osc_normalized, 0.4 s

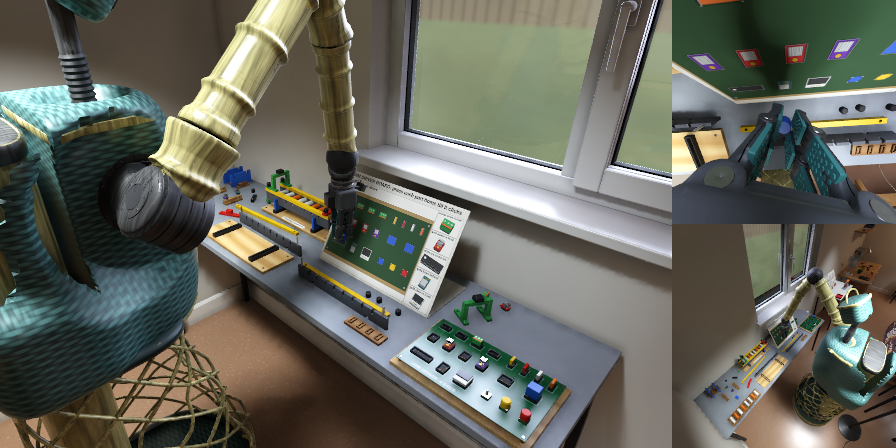R 608 -116 873, 0 1 -100, -38 -93 -1, 14. Base. Camera -218 -926 1515, 62 63 -47, 71 -71 -1

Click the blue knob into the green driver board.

[-0.090, -0.609, -0.004, -0.006, 0.000, -0.303, 1.00, 0.000, 0.000, 0.000]
